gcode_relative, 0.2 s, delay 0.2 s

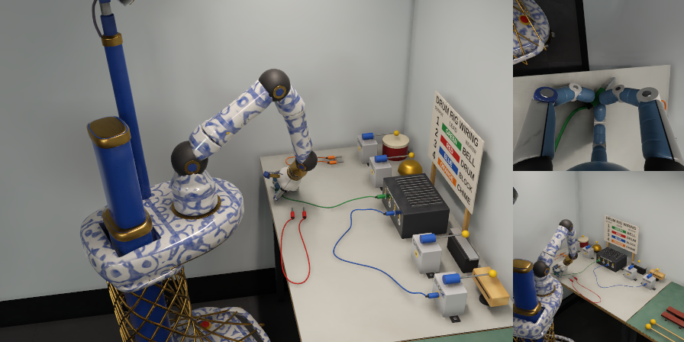R 420 87 8, -9 61 -79, 82 50 29, 10, tips 0 -15 132, 9 5 129, -12 9 131. Base. Camera -485 -1413 1188, 41 75 -53, 86 -51 -6

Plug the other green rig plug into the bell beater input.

G91 G1 X0.8 Y-2.7 Z11.7 A0.0 B0.0 C0.0 S0.0
M100 (middle) 0.5 -1.1 -0.4
